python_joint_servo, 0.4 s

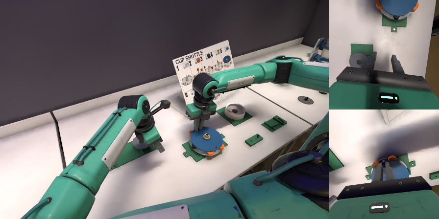R joints 74 6 -86 94 -106 93 95, 494 100 921, -1 1 -100, -14 -99 -1, 9. L joints 57 70 -65 119 94 -77 -51, 471 299 947, -3 -35 -94, -100 9 0, 44. Torso joints 664. Base. Camera 80 484 1471, 68 -36 -64, -47 -88 0
right.servo_j([1.291, 0.105, -1.502, 1.646, -1.842, 1.619, 1.664])
right.gripper.move(0.009)
left.servo_j([1.002, 1.229, -1.132, 2.070, 1.634, -1.341, -0.897])
left.gripper.move(0.044)
torso.move(0.664)
base.move(0.000, 0.000, 0.000)

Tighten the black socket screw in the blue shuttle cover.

right.servo_j([1.243, 0.102, -1.450, 1.648, -1.891, 1.666, 2.304])
right.gripper.move(0.007)
